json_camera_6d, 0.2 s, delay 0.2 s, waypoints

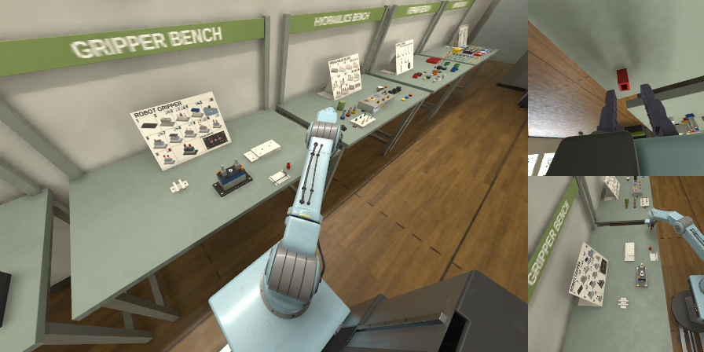R 358 -174 1001, 28 56 78, -41 -66 62, 32. Base. Camera 666, 0 -68 -73
{"arm": {"position": [0.358, -0.174, 1.001], "rotation": [-0.866, 0.498, -0.040, -0.411, -0.665, 0.624], "gripper": 0.032}, "base": [0.000, 0.000, 0.000]}

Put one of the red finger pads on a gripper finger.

{"arm": {"position": [0.360, -0.171, 1.007], "rotation": [-0.866, 0.498, -0.040, -0.411, -0.665, 0.623], "gripper": 0.032}, "base": [0.000, 0.000, 0.000]}
